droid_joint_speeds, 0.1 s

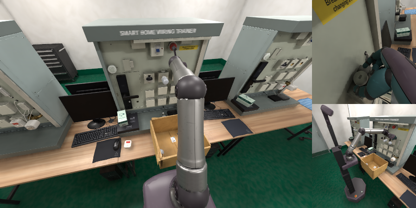R joints 9 40 -3 57 138 -37 -63, 798 -205 577, 76 5 -65, 7 -100 0, 30, tips 15 16 125, 15 78 126, 6 44 72, -10 40 62, -21 39 56. Torso joints 809. Base. Head -12 43. Camera 25 137 950, 71 -15 -68, -20 -98 0

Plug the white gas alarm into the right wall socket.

[0.02, -0.45, -0.04, 0.63, -0.10, 0.18, 0.11, 0.68, 0.000, 0.000, 0.000, 0.000, 0.000, 0.000, 0.000, 0.000, 0.000, 0.000, 0.000, 0.000, -0.004, 0.001, 0.017, 0.000, 0.000, 0.000, 0.00, 0.00, 0.00]
